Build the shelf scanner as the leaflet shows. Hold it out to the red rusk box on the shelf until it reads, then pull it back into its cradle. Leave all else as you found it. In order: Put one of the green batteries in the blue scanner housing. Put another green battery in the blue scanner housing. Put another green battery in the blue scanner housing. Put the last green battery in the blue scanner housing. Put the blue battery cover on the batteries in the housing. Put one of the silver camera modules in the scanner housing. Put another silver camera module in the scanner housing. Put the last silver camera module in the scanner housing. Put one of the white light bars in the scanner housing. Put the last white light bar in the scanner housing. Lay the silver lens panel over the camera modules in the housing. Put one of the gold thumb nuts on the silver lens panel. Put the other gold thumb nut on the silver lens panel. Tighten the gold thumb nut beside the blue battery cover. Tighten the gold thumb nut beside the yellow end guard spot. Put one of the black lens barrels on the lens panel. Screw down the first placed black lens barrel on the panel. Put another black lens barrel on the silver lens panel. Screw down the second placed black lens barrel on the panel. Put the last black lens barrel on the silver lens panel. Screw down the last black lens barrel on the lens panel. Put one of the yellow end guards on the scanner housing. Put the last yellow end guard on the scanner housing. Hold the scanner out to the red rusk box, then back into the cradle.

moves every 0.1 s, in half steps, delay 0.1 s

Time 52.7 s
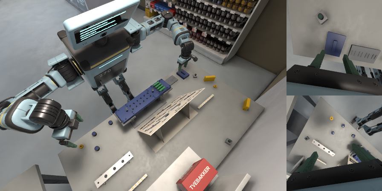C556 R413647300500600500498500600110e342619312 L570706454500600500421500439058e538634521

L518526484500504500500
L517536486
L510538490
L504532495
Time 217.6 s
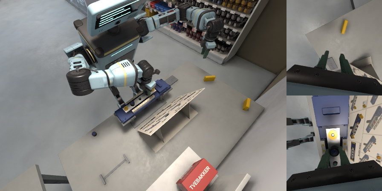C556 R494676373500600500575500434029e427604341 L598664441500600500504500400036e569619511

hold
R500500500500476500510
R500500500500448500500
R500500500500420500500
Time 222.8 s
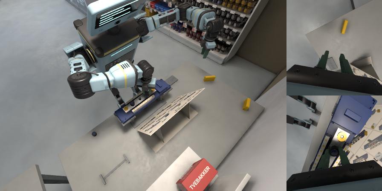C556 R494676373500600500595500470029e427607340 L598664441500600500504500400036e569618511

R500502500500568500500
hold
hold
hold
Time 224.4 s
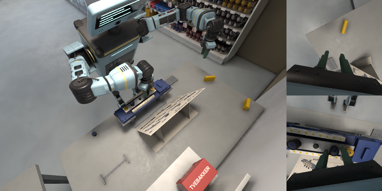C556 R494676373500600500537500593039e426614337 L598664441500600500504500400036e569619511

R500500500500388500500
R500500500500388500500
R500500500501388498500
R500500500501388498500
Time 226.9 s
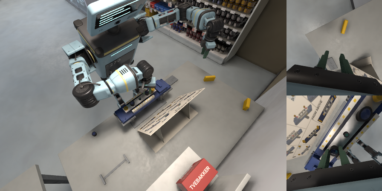C556 R494676373500600500401500514029e427621336 L598664441500600500504500400036e569618511

R500504500500618503500
R500504500500618503500
R500504500502618501500
R500504500502618501500e502484504
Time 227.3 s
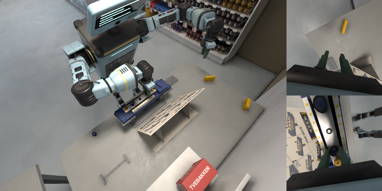C556 R494676373500600500438500579029e426618337 L598664441500600500504500400036e569619511

R500504500502618501500
R500504500502618501500
R500504500502618501500
R500504500502618501500e499482504
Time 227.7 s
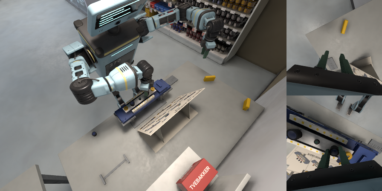C556 R494676373500600499532501595029e426615337 L598664441500600500504500400036e569619511

R500504500502618501500
R500504500502618501500
R500504500502618501500
R500504500503618500500e498478506
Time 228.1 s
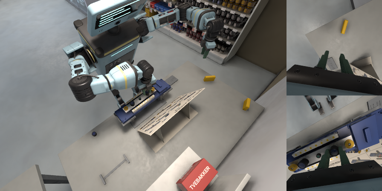C556 R494676373500600499594500535029e427611338 L598664441500600500504500400036e569619511

R500504500503618500500
R500504500502616501500
R500504500502610501500
R500504500500570500500
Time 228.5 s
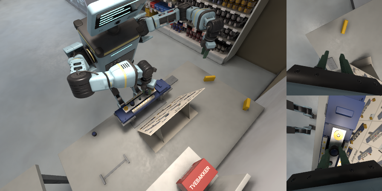C556 R494676373500600500587500451029e427607340 L598664441500600500504500400036e569618511

hold
hold
hold
R500502500500476500510
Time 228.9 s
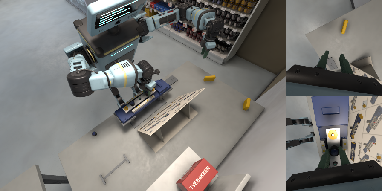C556 R494676373500600500575500434029e427605340 L598664441500600500504500400036e569618511

R500502500500448500500
R500500500500420500500
R500500500500400500500
R500500500500390500500e499516494
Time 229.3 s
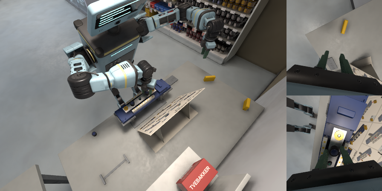C556 R494676373500600500596500473039e427607340 L598664441500600500504500400036e569618511

R500500500501388498500
R501498498501388498500
R500500500500388500500
R500502500500388500500e500510497
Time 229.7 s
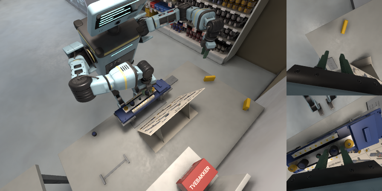C556 R494676373500600500584500554039e426612338 L598664441500600500504500400036e569618511

R500500500500388500500
R500500500498388499500
R500500500500390497500
R500500500501390498500
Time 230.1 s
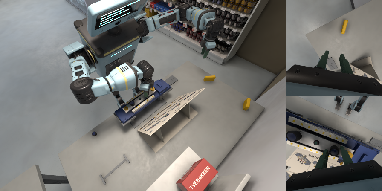C556 R494676373500600500516500599039e427615337 L598664441500600500504500400036e569619511

R500500500500388500500
R500500500500388500500e503508500
R500500500500388500500
R500500500500388500500
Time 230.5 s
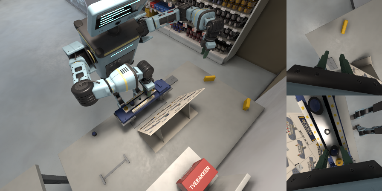C556 R494676373500600500438500578039e427618337 L598664441500600500504500400036e569619511

R500502500500388500500
R500500500501388498500e497506497
R500500500501388498500
R500500500500388500500
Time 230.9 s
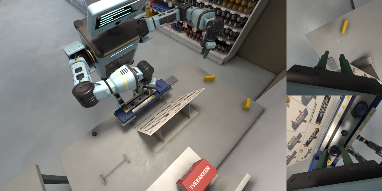C556 R494676373500600500400500505039e427620336 L598664441500600500504500400036e569619511

R500502500500396500500
R500500500500436500500
R500500500500478500500
hold
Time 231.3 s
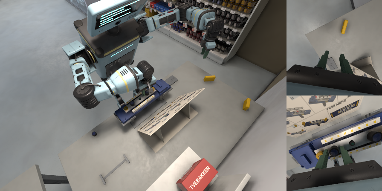C556 R494676373500600500415500448039e427623336 L598664441500600500504500400036e569619511

hold
R500500500500500500462
hold
hold
hold
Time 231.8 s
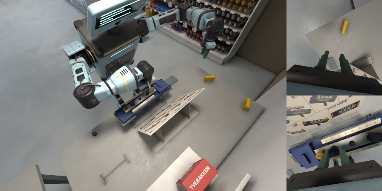C556 R494676373500600500415500447029e427623336 L598664441500600500504500400036e569619511

R500500500500508500500
R500502500500550500500
R500502500500594500500e499488502
R500502500500612500500
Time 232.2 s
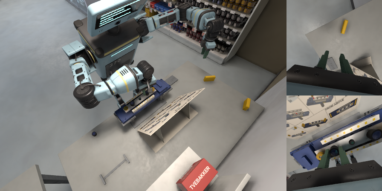C556 R494676373500600500408500462029e427623336 L598664441500600500504500400036e569619511

R500502500499616502500
R500502500499618502500
R500502500500618500500e500484503
R500502500502616501500
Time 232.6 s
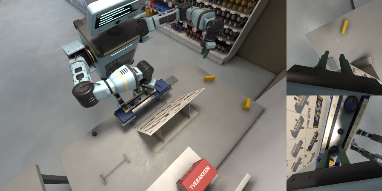C556 R494676373500600500411500545029e427620336 L598664441500600500504500400036e569618511

R500502500500618503500
R500502500500618503500
R500502500502618501500e502484504
R500502500502618501500
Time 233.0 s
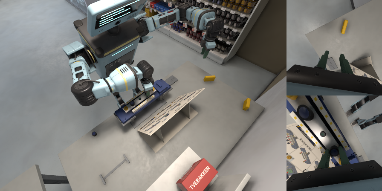C556 R494676373500600500478500598029e426617337 L598664441500600500504500400036e569619511

R500502500502618501500
R500502500502616501500
R500502500502616501500e499482504
R500502500502618501500
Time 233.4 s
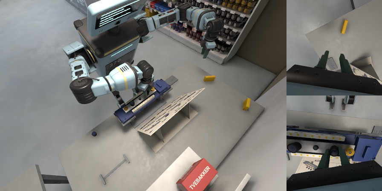C556 R494676373500600499561500579029e427614338 L598664441500600500504500400036e569619511

R500502500502618501500
R500502500502618501500
R500502500500618500500e498478506
R500502500500618500500
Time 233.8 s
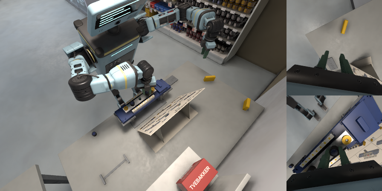C556 R494676373500600500599500514029e427610339 L598664441500600500504500400036e569619511

R500502500502608501500
R500502500502568501500
R500502500500524500500
hold
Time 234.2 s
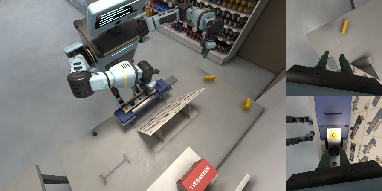C556 R494676373500600500578500437029e427606340 L598664441500600500504500400036e569619511

hold
R500502500500476500510
R500500500500450500500
R500500500500420500500
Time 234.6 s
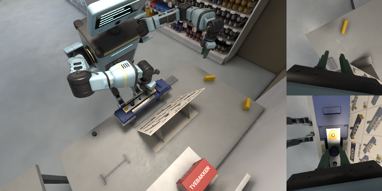C556 R494676373500600500579500439033e427606340 L598664441500600500504500400036e569619511

R500498500500398500500e501514496
R500498500500390500500
R500498500501390498500
R500500497501388498500
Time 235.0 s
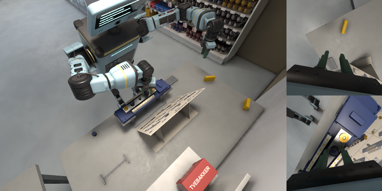C556 R494676373500600500600500493039e427610339 L598664441500600500504500400036e569618511

R500500500500388500500e503516497
R500500500498388499500
R500500500500388500500
R500500500500388500500e498510496
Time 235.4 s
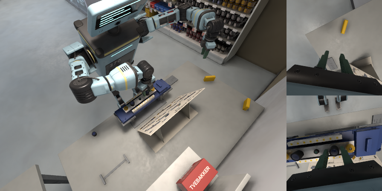C556 R494676373500600500564500577039e426614338 L598665441500600500504500400036e569619511

R502500501501388498500
R500500500501388498500
R498502499500388500500
R500500500498388499500
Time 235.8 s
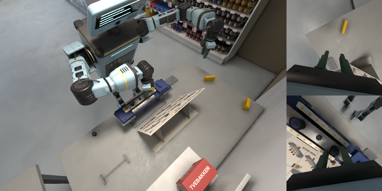C556 R494676373500600500485500599039e426617337 L598664441500600500504500400036e569619511

R500500500498388499500e503510500
R500498500500388500500
R500500500500388500500
R500502500501390498500e501512498
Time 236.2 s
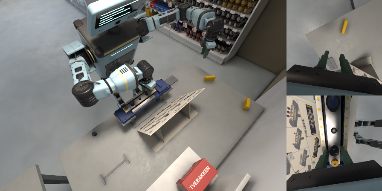C556 R494676373500600500416500555039e427620336 L598664441500600500504500400036e569618511

R500500500501388498500
R500498500500388500500
R500498500500396500500e500502500
R500500500500436500500
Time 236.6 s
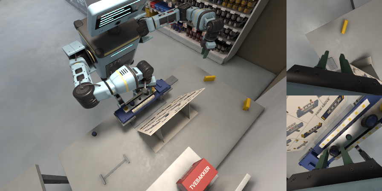C556 R494676373500600500401500485039e427622336 L598664441500600500504500400036e569619511

R500502500500476500500
hold
hold
R500498500500502500462
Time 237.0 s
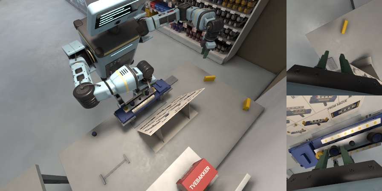C556 R494676373500600500415500447039e427622336 L598664441500600500504500400036e569618511

hold
hold
hold
R500500500500508500500
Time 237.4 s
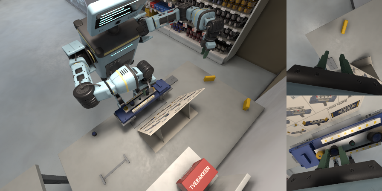C556 R494676373500600500415500448028e427622336 L598664441500600500504500400036e569618511

R500502500500548500500
R500502500500592500500
R500504500499614502500
R500504500499616502500
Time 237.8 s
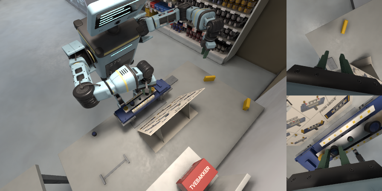C556 R494676373500600500402500481029e427622336 L598664441500600500504500400036e569618511

R500504500500616500500e500484503
R500504500502618501500
R500504500500618503500
R500504500502618501500
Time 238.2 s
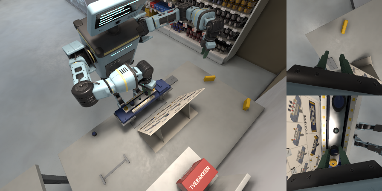C556 R494676373501600500423501564029e426619336 L598664441500600500504500400036e569618511

R500504500502618501500e500486503
R500504500502618501500
R500504500502616501500
R500504500502618501500
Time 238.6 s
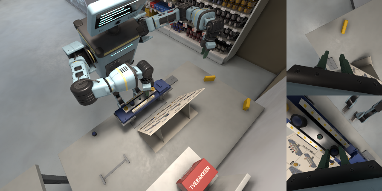C556 R494676373501600499500501600029e426616337 L598664441500600500504500400036e569618511

R500504500502618501500e503486503
R500504500502618501500
R500504500502618501500e497484503
R500504500502620501500
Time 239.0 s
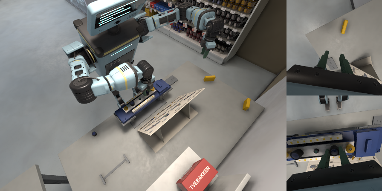C556 R494676373500600499577500564029e427613338 L598664441500600500504500400036e569618511

R500504500502620501500e501482506
R501504498500622500500
R500504500500622500500
R500502500500614500500e502476510
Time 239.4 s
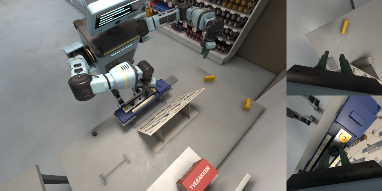C556 R494676373500600500598500482030e426609339 L598664441500600500504500400036e569618511

R500502500502572501500
R498502499502530501500
hold
hold
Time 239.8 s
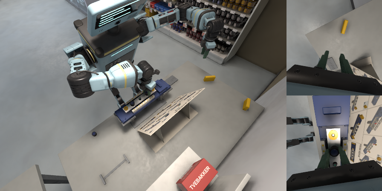C556 R494677373500600500576500435029e426606340 L598664441500600500504500400036e569619511

R500502500500502500513
hold
hold
hold
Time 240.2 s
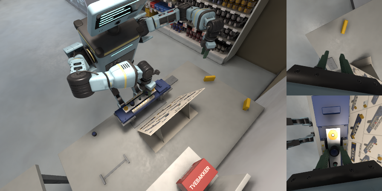C556 R494677373500600500575500434041e426606340 L598664441500600500504500400036e569619511

R500494500
R500470500
R494448495500494500500
R455450473500464500500
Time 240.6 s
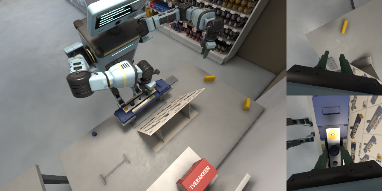C556 R494674373500600500575500434042e426605340 L598664441500600500504500400036e569619511

R412468450500432500500
R391484441500416500500
R388496438500414500500
R392504439500412500500e376530477
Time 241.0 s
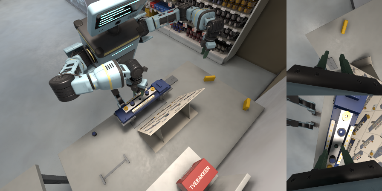C556 R478667364500600500596500471042e408605334 L598664441500600500504500400036e569619511

R392510442499412502500e375532487
R394520443499412502500e380540497
R397528443500414500500e380544507
R401538444500414500500e388546516
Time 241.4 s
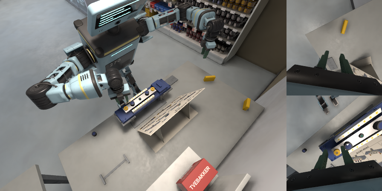C556 R455669352500600500594500535042e381613331 L598664441500600500504500400036e569619511

R404542446499414502500
R407552452499416502500
R413556451500420500500
R415560453500420500500
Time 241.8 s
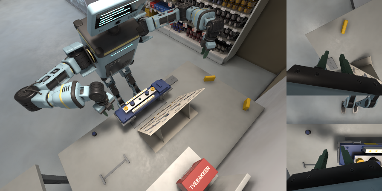C556 R434678340500600500554500584042e357623336 L598664441500600500504500400036e569618511

R418562455500420500500
R419564456500420500500
R419564456498422499500
R421564458497424500500
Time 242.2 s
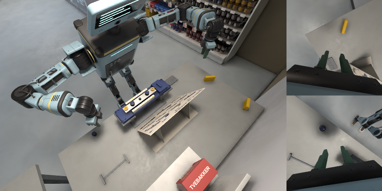C556 R416692330500600501498499600042e341631345 L598664441500600500504500400036e569618511

R431566464499434502500
R449562471500450500500
R470552483500470500500
R488536493
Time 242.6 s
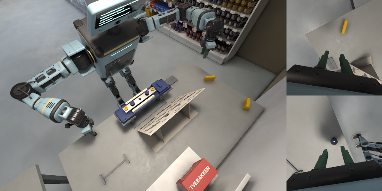C556 R402706322500600500452500588042e333635352 L598664441500600500504500400036e569618511

R498518499
hold
R502500501500500500500
hold
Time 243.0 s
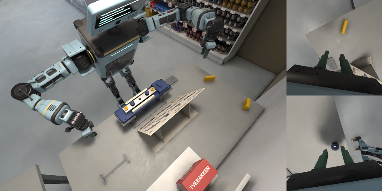C556 R400711321500600500447500585042e333635352 L598664441500600500504500400036e569618511

hold
R500500500500500500505
hold
hold
R499518502
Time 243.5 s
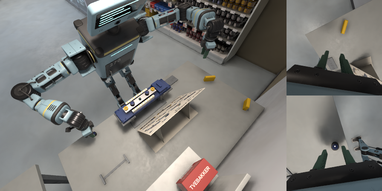C556 R400711321500600500447500585047e333635352 L598664441500600500504500400036e569618511

R499542504
R499548504
R500538503
R500522503
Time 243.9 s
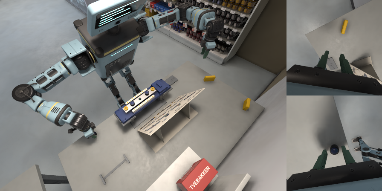C556 R400719322500600500447500585047e334636351 L598664441500600500504500400036e569618511

R499508502
hold
hold
R500500500500500500460
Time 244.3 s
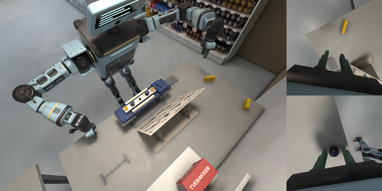C556 R400721322500600500447500585047e335636351 L598664441500600500504500400036e569618511

R500500500500500500460
R500500500500500500462
hold
hold
R500486500
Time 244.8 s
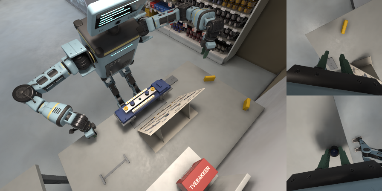C556 R400721322500600500447500585029e335636351 L598664441500600500504500400036e569618511

R501466498500498500500
R516438506500484500500
R537416518500462500500
R557410529500442500500
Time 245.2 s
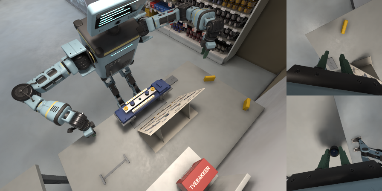C556 R401713323500600500443500582029e334635352 L598664441500600500504500400036e569618511

R570416535502428501500
R576420537502420501500
R577420538500418500500
R577422538501420498500e563470456
